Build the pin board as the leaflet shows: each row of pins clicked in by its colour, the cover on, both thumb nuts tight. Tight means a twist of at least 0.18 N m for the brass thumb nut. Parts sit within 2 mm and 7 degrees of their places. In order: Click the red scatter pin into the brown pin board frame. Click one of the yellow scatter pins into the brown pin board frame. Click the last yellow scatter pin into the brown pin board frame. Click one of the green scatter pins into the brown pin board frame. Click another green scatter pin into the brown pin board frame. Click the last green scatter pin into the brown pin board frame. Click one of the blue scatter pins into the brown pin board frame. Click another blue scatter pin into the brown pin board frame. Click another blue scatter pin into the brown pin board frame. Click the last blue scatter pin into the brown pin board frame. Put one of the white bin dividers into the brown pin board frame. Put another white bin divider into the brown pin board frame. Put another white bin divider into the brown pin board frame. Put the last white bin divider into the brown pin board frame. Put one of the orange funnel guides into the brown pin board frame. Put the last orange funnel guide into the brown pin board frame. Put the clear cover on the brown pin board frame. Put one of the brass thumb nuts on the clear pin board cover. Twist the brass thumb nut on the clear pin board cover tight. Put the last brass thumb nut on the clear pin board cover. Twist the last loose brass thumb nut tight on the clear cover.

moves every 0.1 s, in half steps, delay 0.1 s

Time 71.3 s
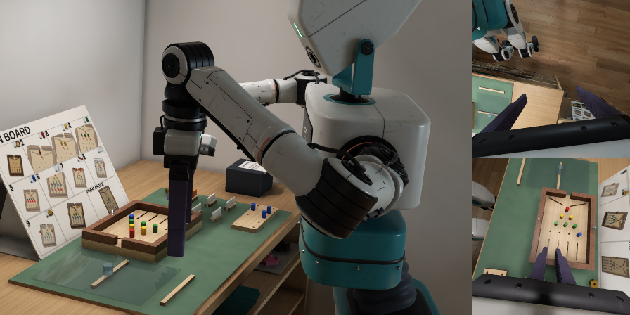C516 R478666716484592463407498536020e560599760 L485619536500600500498500400128e538583491

R608502541e613502490 Le500498500
R608500541
R608500539
R611502538
R606502537e600500454
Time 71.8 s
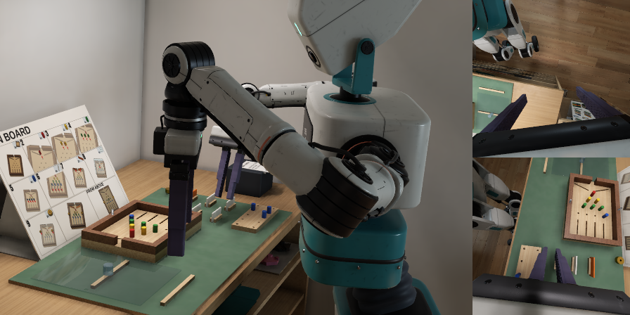C516 R507666727484591463407498536020e592599756 L486618536500600500498500400128e538583491

R600502535e590504451
R581512529e566504456
R550528519
R523530509
R509520504
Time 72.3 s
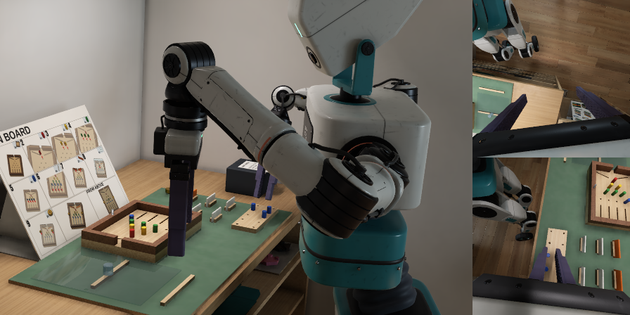C516 R530669735484591463407498536020e614599745 L486618536500600500498500400128e538583491

R504508501
hold
hold
hold
R498514499
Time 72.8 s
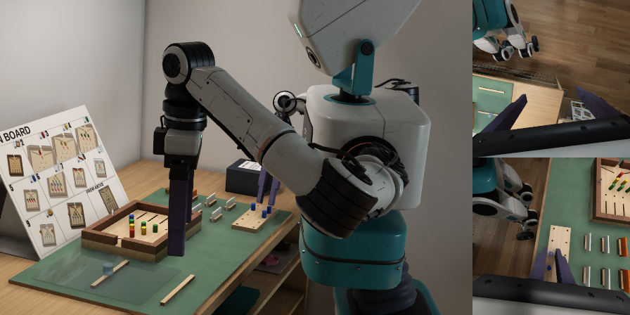C516 R531672736485592463407499536020e614599745 L486618536500600500498500400128e538583491

R498526499
R500530500
R502528501
R502520501
R500510500
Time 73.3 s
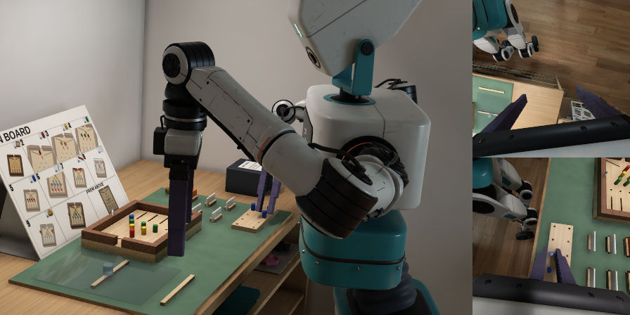C516 R531678735485592462406499535020e613599746 L486618536500600500498500400128e538583491

R500504500
hold
hold
R500500500500500500480
hold
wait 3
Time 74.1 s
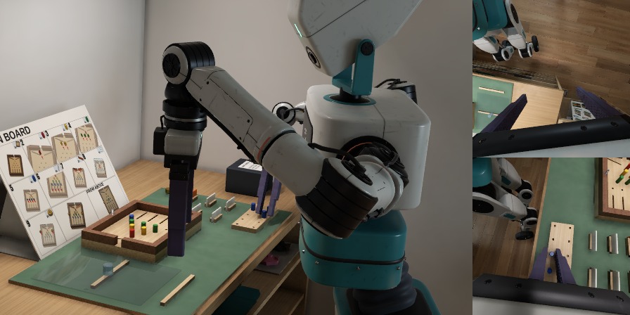C516 R531679736485592463407499536020e613599746 L486618536500600500498500400128e538583491

hold
R500496500
R501474498e505502496
R497450498e505502496
R478434489e493500507
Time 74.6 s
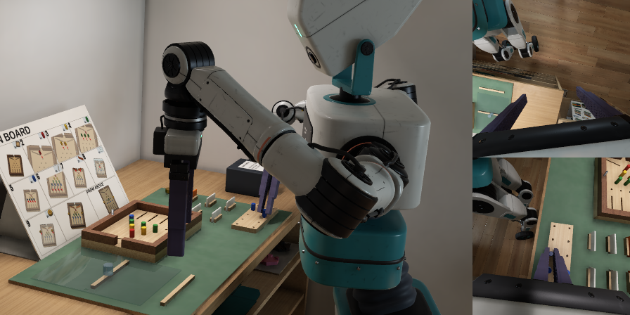C516 R531677736485592463407499536010e613599745 L485618536500600500498500400128e538583491

R456434478
R431458470
R412486461
R403500457
R402500459
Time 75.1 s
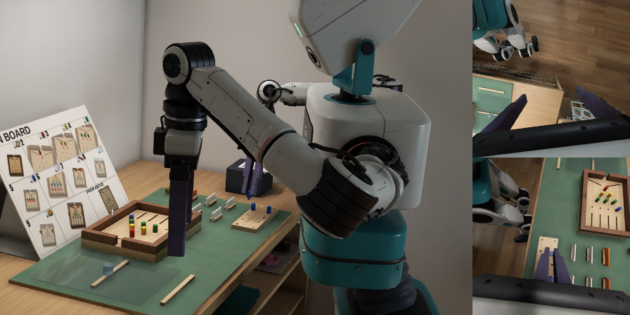C516 R517664729486592463406500535010e602598753 L486618536500600500498500400128e538583491

R402498461
R404498462
R405500461
R403500460
R400498460
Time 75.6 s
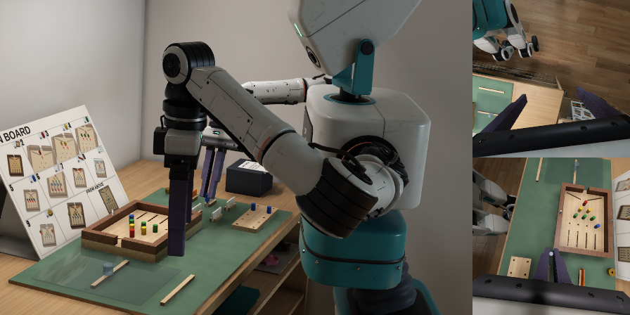C516 R491664718486592462406500535010e573598760 L486618536499600500498500400128e538583491

R400498460
R403498460e400496485 Le500500500
R408502460
R417516465
R432536471
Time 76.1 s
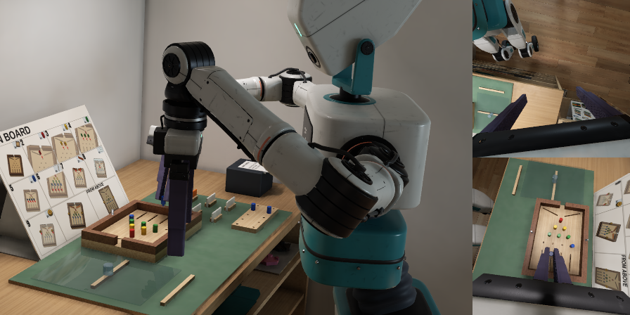C516 R464664707486592462406500535010e544598757 L486618536499600500498500400128e538583491

R462544485
R488542496
R500528503
R503514502
hold
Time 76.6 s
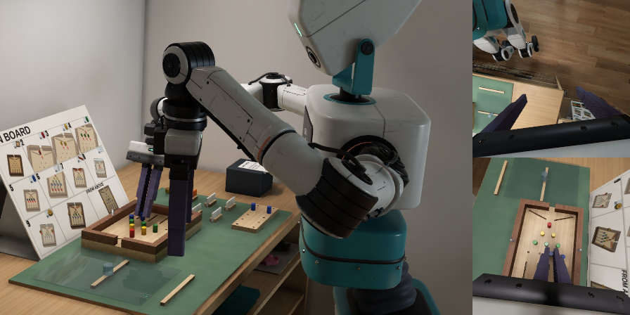C516 R455673702485592463407499536010e534601753 L486618536499600500498500400128e538583491

R502502501
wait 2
R500502503
R499504504
R499508504
R500510503
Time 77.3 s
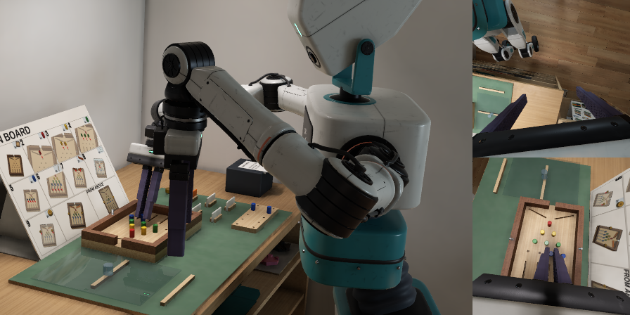C516 R455675703485592463407499536010e535602753 L486618536500600500498500400128e538583491

R502516501
R502520501
R502520501
R502514501
R502504501
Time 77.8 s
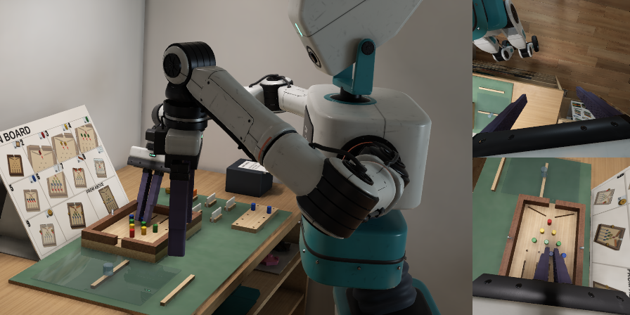C516 R455677703484591462407499536010e535602753 L486618536499600500498500400128e538583491

R502498501
R502496501
hold
hold
R502496501500500500514
R502496501500500500510
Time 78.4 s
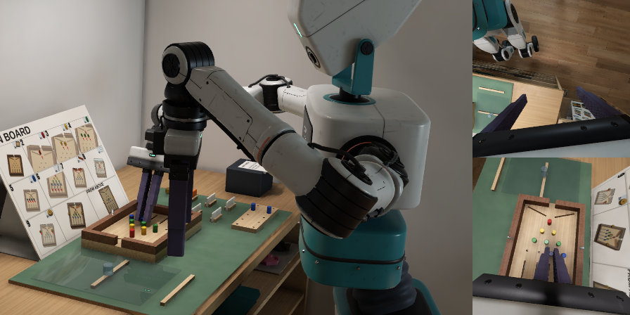C516 R455677703485591462407499535010e535602753 L485618536500600500498500400128e538583491

hold
hold
hold
hold
hold
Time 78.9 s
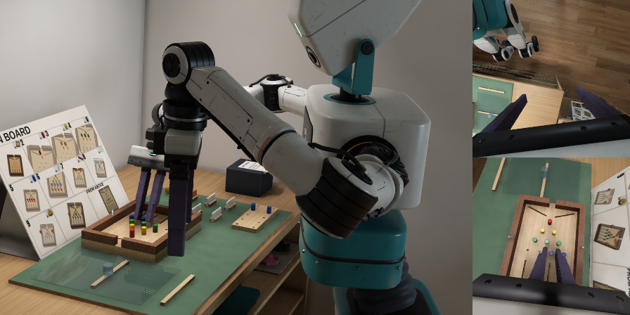C516 R455676703485591462407499536020e535602754 L486618536500600500498500400128e538583491

hold
R500486500
R502460501
R521450512
R551460532
R575476550
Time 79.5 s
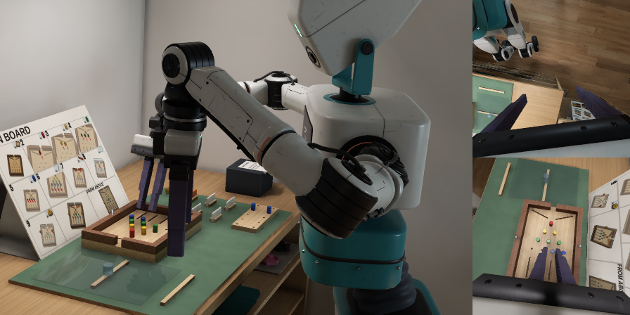C516 R459668705485591463407499536020e537600755 L485619536500600500498500400128e538583491

R588488559
R590496560
R591500558
R591502556
R589502557
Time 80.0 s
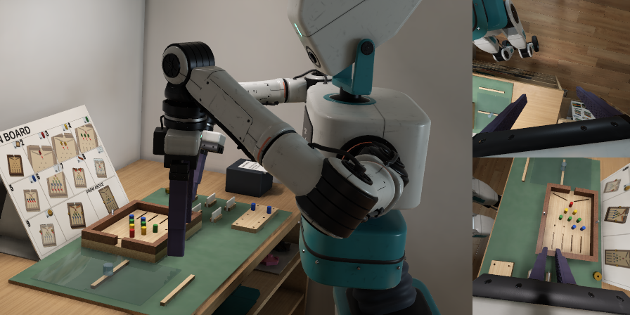C516 R482666721484591463407498536020e564599761 L486618536500600500498500400128e538583491

R589502557e593502491 Le500500500
R591502556
R591502556
R589502557
R587502558e570500474
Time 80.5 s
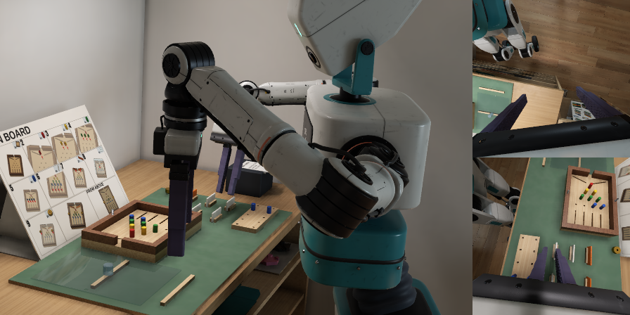C516 R507666737484591462407498536020e590598757 L486618536500600500498500400128e538583491

R584504558e566504471
R569512545
R543528526
R519530511
R504520505
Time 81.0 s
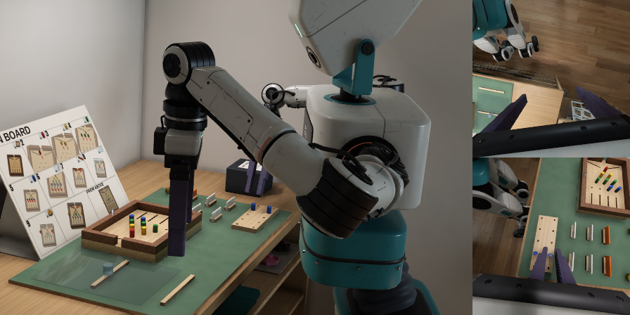C516 R525670748484591462407499536020e606598751 L486618536500600500498500400128e538583491

R499508502
hold
hold
R499514502
R500526503
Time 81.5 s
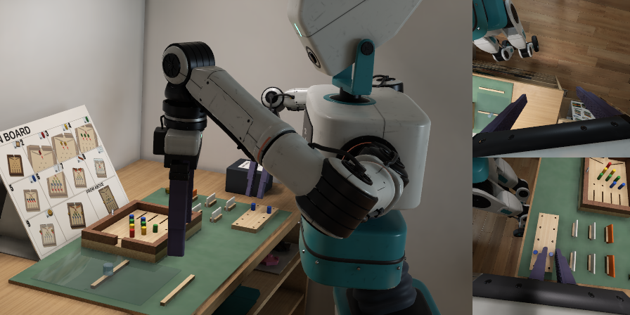C516 R524672749485591462407499535020e605598751 L486618536500600500498500400128e538583491

R500528503
R500524503
R499518502
R498512499
hold
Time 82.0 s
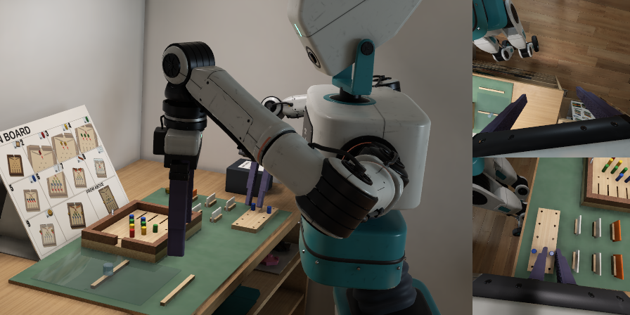C516 R525679749485591462407499535020e604598751 L486618536500600500498500400128e538583491

hold
R500500500500500500480
hold
hold
hold
hold
